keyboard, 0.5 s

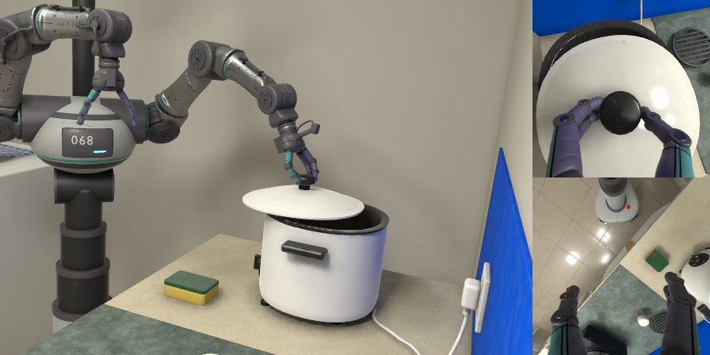R -289 144 1000, 0 100 0, 92 0 39, 83, tips 0 -50 96, 8 49 97, -8 49 97. L 96 231 1025, 39 86 -33, -64 0 -77, 36, tips 0 23 95, 8 -23 97, -8 -24 97. Camera 481, 2 22 97, 100 -8 0

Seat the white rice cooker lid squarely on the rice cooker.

L> d6 r19 s2 x14
